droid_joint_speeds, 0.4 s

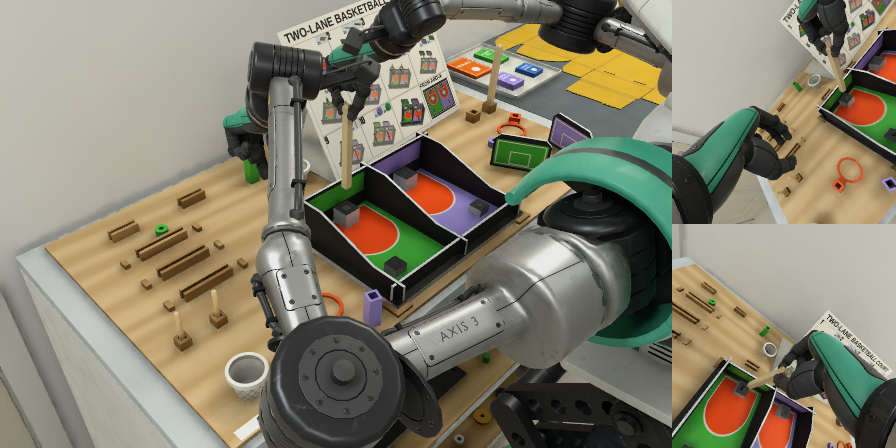R joints 100 11 -77 94 54 -96 75, 513 79 239, 5 -1 -100, 100 2 5, 0, tips 16 36 124, 16 58 125, 7 45 63, -10 42 56, -22 41 51. L joints 78 84 -50 124 88 -74 21, 445 280 243, 0 0 -100, -94 34 0, 24, tips 15 -27 124, 24 -67 125, 6 -66 125, -10 -40 66, -22 -40 59. Torso joints 255. Base. Camera -109 700 707, 57 -54 -62, -69 -72 0

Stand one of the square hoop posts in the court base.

[-0.10, 0.01, -0.11, 0.04, -0.09, 0.09, 0.08, 1.00, 0.000, 0.000, 0.000, 0.000, 0.000, 0.000, 0.000, 0.000, 0.000, 0.000, 0.000, 0.000, 0.000, 0.000, 0.000, -0.02, 0.01, -0.02, 0.00, -0.01, 0.03, 0.00, 0.74, 0.000, 0.000, 0.000, 0.000, 0.000, 0.000, 0.000, 0.000, 0.000, 0.000, 0.000, 0.000, 0.000, 0.000, 0.000, 0.008, 0.000, 0.000, 0.000]
